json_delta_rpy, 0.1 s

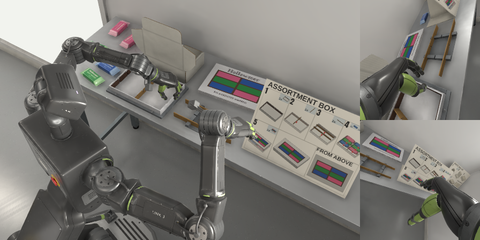R 408 -370 299, 0 0 -100, 100 0 0, 96, tips 15 -12 123, 21 106 124, 4 106 125, -13 107 122, -28 104 102. L 518 78 80, 4 1 -100, -87 49 -3, 25, tips 15 -27 124, 23 -66 126, 7 -67 125, -10 -40 66, -21 -39 59. Base. Camera -198 -866 1329, 40 50 -76, 75 -66 -3

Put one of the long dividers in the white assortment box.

{"right": {"position": {"x": 0.0, "y": -0.4, "z": -0.1}}, "left": {"position": {"x": 0.8, "y": -21.9, "z": 2.2}, "rotation": {"roll": -0.6, "pitch": 0.2, "yaw": 6.2}}}
